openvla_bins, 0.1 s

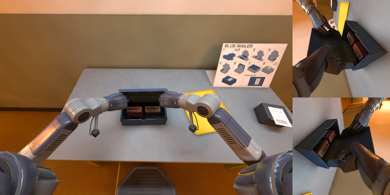R 97 14 610, -2 -13 99, -100 -2 -2, 0, tips 16 36 123, 23 48 123, 2 49 125, -12 55 120, -27 58 108. L -128 23 606, -5 -13 99, -99 9 -4, 0, tips 15 -37 123, 17 -49 124, 3 -51 124, -12 -53 120, -27 -54 109. Base. Head 0 53. Camera 656, 0 -60 -80

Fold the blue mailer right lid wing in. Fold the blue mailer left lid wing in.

128 135 130 145 128 128 0 128 128 128 128 128 128 128 128 128 128 128 128 128 128 128 129 136 131 144 128 128 0 128 128 128 128 129 127 128 128 128 128 128 128 128 128 128 128 128 128 128 128
